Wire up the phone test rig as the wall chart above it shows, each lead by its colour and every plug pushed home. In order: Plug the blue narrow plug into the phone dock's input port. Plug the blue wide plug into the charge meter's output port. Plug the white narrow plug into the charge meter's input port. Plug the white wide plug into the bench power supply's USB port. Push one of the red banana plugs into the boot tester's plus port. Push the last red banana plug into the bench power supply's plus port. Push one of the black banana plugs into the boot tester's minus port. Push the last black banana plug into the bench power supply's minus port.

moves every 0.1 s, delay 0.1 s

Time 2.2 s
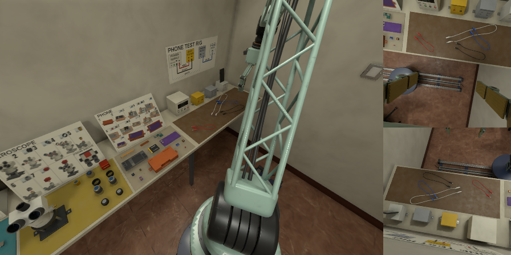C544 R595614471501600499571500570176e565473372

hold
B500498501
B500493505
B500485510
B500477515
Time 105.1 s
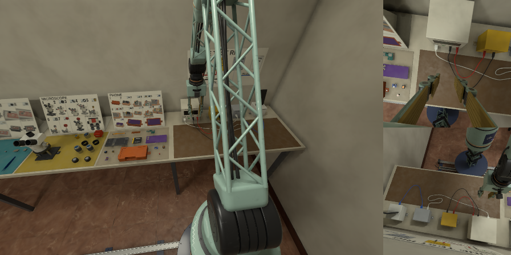C544 R507657452500600499599500514050e518478381

hold
hold
hold
hold
hold
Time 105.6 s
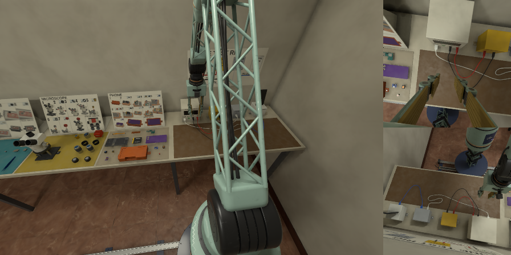C544 R507657452500600499599500514050e518478381

done
